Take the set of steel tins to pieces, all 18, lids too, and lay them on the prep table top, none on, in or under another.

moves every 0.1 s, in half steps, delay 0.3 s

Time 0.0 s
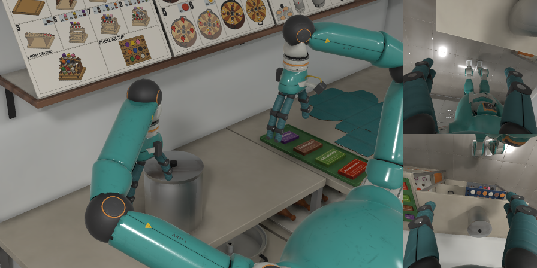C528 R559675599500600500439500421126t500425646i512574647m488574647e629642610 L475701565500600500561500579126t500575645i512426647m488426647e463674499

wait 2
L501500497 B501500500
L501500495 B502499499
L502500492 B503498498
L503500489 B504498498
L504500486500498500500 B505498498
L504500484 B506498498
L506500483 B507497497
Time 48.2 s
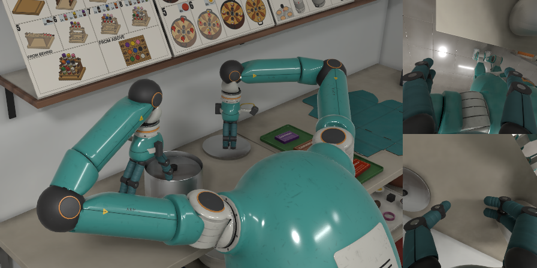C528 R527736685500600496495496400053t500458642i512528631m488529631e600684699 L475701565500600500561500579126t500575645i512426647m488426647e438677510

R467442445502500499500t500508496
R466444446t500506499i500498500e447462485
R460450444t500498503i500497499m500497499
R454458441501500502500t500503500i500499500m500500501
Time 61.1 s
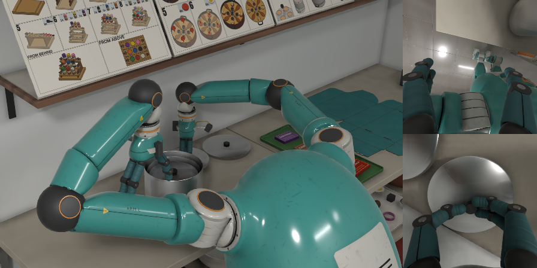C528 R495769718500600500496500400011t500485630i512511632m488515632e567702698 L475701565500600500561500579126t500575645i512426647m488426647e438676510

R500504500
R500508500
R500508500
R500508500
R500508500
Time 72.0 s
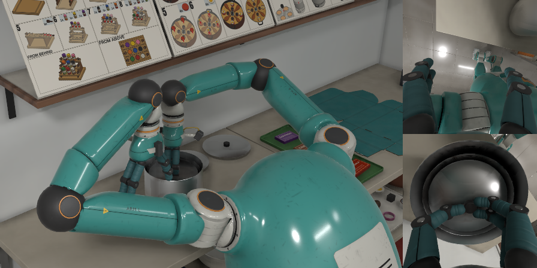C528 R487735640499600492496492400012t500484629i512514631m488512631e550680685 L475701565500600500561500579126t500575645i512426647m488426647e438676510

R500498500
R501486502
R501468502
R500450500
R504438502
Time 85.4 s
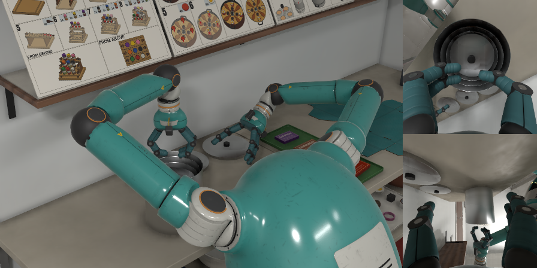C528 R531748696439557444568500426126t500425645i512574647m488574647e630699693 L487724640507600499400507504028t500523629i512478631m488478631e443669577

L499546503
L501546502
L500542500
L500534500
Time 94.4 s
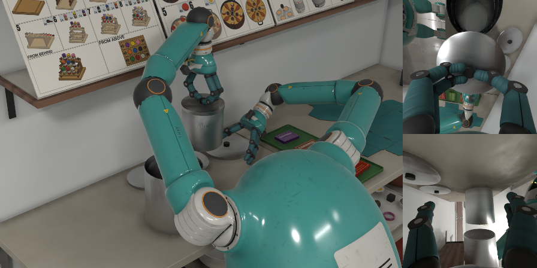C528 R531749696439557444568500427126t500425645i512574647m488574647e630699693 L509693667505600495428507569011t500515630i512485632m488489632e480661605

L508544509
L499546503
L497548499
L498546501
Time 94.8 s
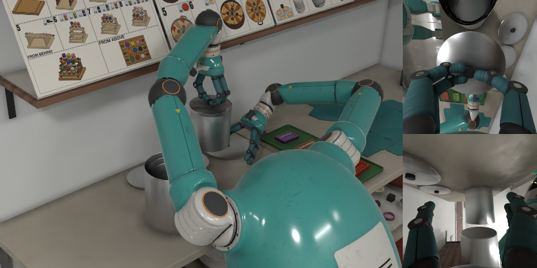C528 R531749696439557444568500427126t500425645i512574647m488574647e630699693 L513700672505600495433507574011t500515630i512485632m488489632e484665609

L498546501
L497546502
L497546502
L497546502
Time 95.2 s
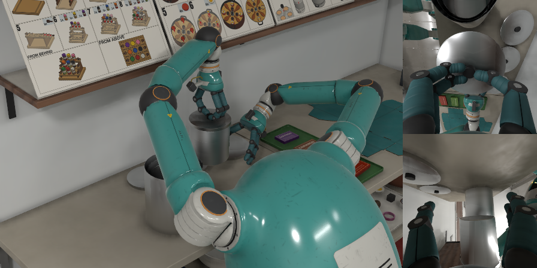C528 R531749696439557444568500426126t500425645i512574647m488574647e630699693 L513711673505600495433507574011t500515630i512485632m488489632e478670610

L496544505
L494544506
L496546505
L498546504
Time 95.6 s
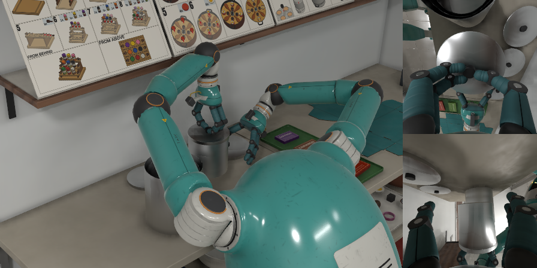C528 R531749696439557444568500426126t500425645i512574647m488574647e630699693 L512723673505600495433507574011t500515630i512485632m488489632e474675611

L497540502
L498536501t500483489i500516489m500515489
L500526500
L502518499
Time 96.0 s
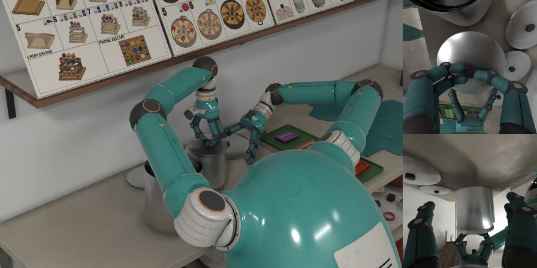C528 R531749696439557444568500426126t500425645i512574647m488574647e630699693 L511734674505600495433507574011t500515630i512485632m488489632e472681612

hold
hold
L499494498
hold
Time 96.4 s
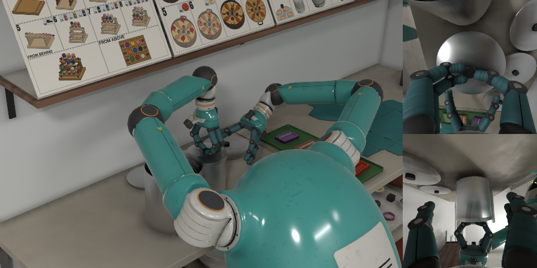C528 R531749696439557444568500426126t500425645i512574647m488574647e630699693 L511739675505600495433507574011t500515630i512485632m488489632e471684612

hold
hold
hold
L502496499
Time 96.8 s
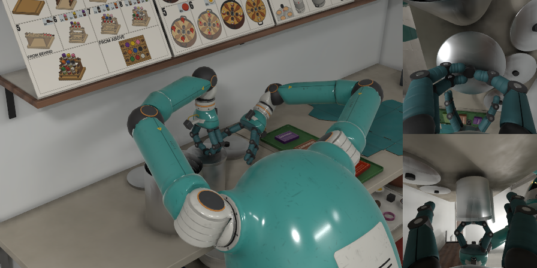C528 R531749696439557444568500426126t500425645i512574647m488574647e630699693 L511739674505600495433507574011t500515630i512485632m488489632e471684612

L503500501
L500504500
L500504500
L500502500
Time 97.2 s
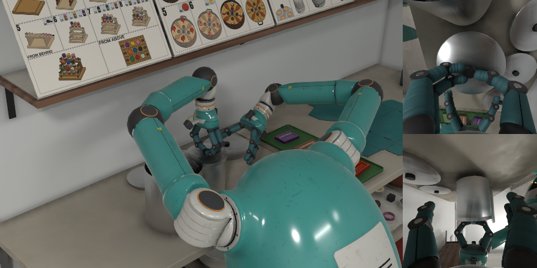C528 R531749696439557444568500426126t500425645i512574647m488574647e630699693 L511740674505600495433507574011t500515630i512485632m488489632e471684612

L502502499
L500502500
L500502500
L500502500
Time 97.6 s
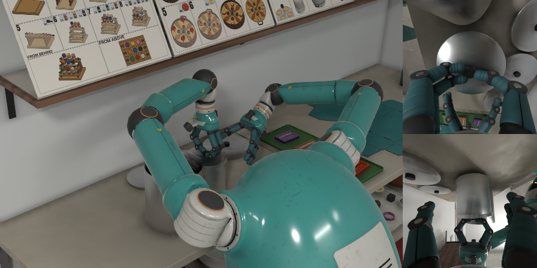C528 R531749696439557444568500426126t500425645i512574647m488574647e630699693 L511741675505600495433507574011t500515630i512485632m488489632e471685612

L502502499
hold
hold
hold
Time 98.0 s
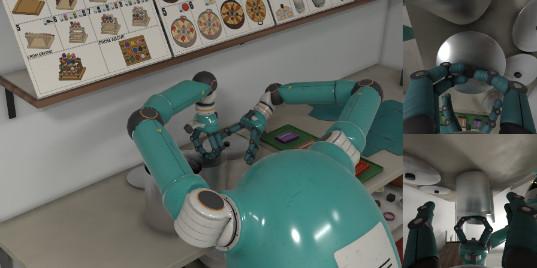C528 R531748696439557444568500426126t500425645i512574647m488574647e630699693 L511743675505600495433507574011t500515630i512485631m488489632e471686612

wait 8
R495504491 L499500498
R488508484499500498500 L499502498
R481516476
R476520470e488504507
R470522464
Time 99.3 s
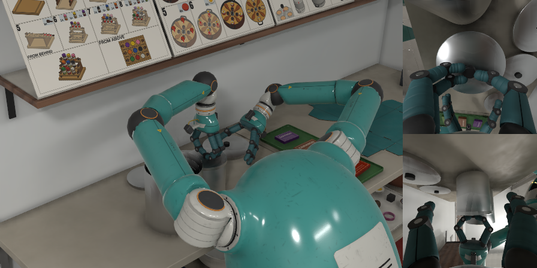C528 R530749695439557444568500427126t500425645i512574647m488574647e630699693 L511743675505600495433507574011t500515630i512485631m488489632e471686612

R466520462
R464522459
R459516462
R462512467
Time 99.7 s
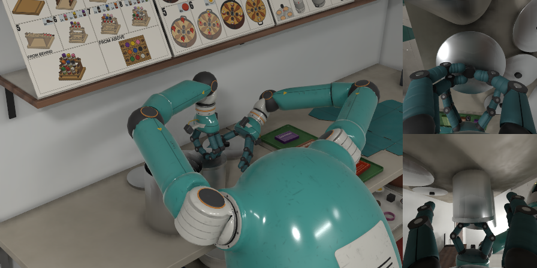C528 R524753688440557444568499427126t500425645i512574647m488574647e627702695 L511743675505600495433507574011t500515630i512485631m488489632e471685612

R466510469
R474508476
R483506482
R490502492
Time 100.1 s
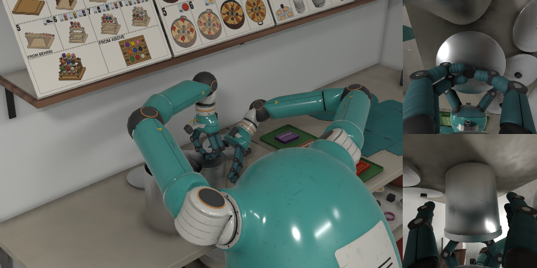C528 R516757680440557444568500427126t500425645i512574647m488574647e621706697 L511743675505600495433507574011t500515630i512485631m488489632e471685612

R498500497
R500500500
hold
hold
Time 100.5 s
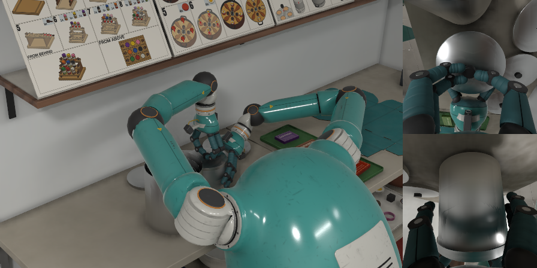C528 R513758677440557444568500427126t500425645i512574647m488574647e620707698 L511743675505600495433507574011t500515630i512485631m488489632e471685612

hold
Rt500505500i500495500m500495500
hold
Rt500505500
Rt500504500i500496500m500497500
Rt500504500i500496500m500496500
Ri500496500m500501500
Rt500503500i500496500m500501500
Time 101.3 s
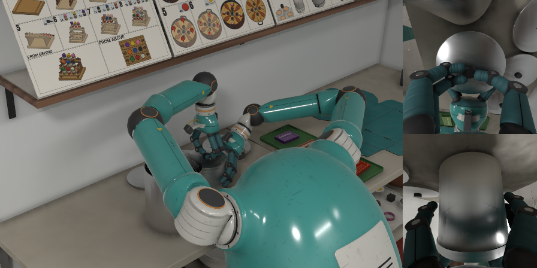C528 R513758677440557444568500427122t500431646i512569647m488569647e620707698 L511743675505600495433507574011t500515630i512485631m488489632e471685612

Rt500503500i500501500
hold
Rt500502500
Rt500502500
Rt500502500
Rt500501501i500497501m500497501
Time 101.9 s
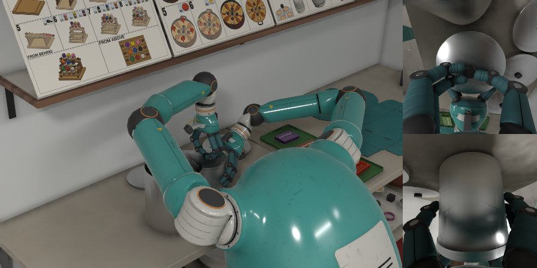C528 R513758677440557444568500426114t500437646i512567647m488569647e620707698 L511743675505600495433507574011t500515630i512485631m488489632e471685612

Rt500509502i500491502m500491502
Rt500516503i500485503m500485504
Rt500518502i500485503m500485503
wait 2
L500500500
L500496500
L500494500
L500492500
L500488500
L502486499
L502484499
L500494500
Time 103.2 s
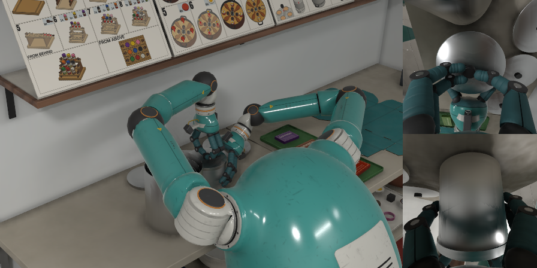C528 R513758677440557444568500426112t500438647i512565647m488567647e620707698 L511743675505600495433507574011t500515630i512485631m488489632e471685612

L498494501
L500494500
L500492500
L500492500
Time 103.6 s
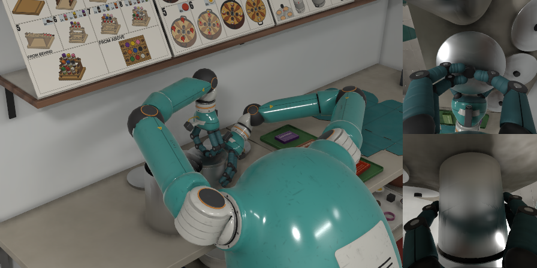C528 R513758677440557444568500426112t500438647i512565647m488567647e620707698 L511740674505600495433507574011t500515630i512485631m488489632e471683612

hold
L500498500
hold
hold
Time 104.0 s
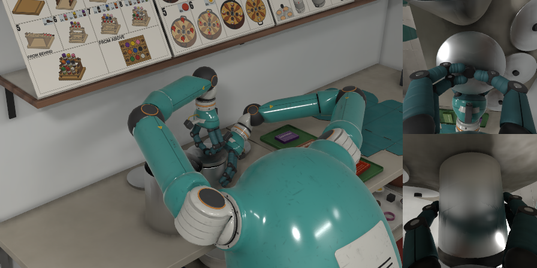C528 R513758677440557444568500426112t500438647i512565647m488567647e620707698 L511739674505600495433506574011t500515630i512485631m488489632e471683612

Rt500509501i500493501m500494501 L501484497
Rt500501500i500500501m500500501 L501466495
Rt500498500i500502500m500502500 L502450492
Rt500497500i500503500m500503500 L501436486
Rt500496500i500503500m500503500 L487432470500496500500i500516491
Rt500492500i500505500m500503500 L468442454499492498500
